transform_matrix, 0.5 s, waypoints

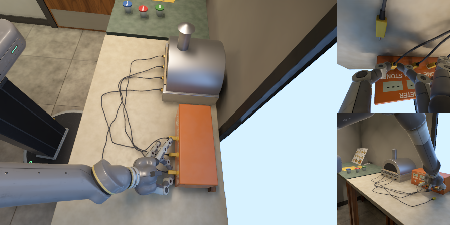R 745 -180 53, 63 28 -72, -29 95 11, 12, tips 0 -18 175, 30 116 165, 0 17 178, -30 115 165. Camera 699 -285 738, 1 46 -89, 99 15 9
matrix: -0.716 -0.294 0.633 0.745 -0.145 0.950 0.277 -0.180 -0.683 0.106 -0.723 0.053; gripper: 0.012; thumb: 0.000 -0.018 0.175; index: 0.030 0.116 0.165; middle: 0.000 0.017 0.178; ring: -0.030 0.115 0.165

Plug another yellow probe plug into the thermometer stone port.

gripper: 0.026; thumb: 0.000 -0.027 0.176; index: 0.030 0.110 0.168; middle: 0.000 0.025 0.178; ring: -0.030 0.107 0.170
